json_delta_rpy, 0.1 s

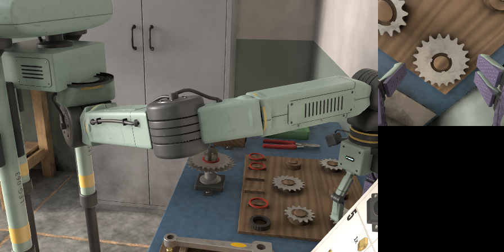R 830 4 42, 0 0 -100, 64 77 0, 99. Base. Camera 733 -738 459, -31 89 -34, 95 32 0

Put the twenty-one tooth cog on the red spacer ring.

{"arm": {"position": {"x": 0.2, "y": 0.0, "z": -2.6}}}
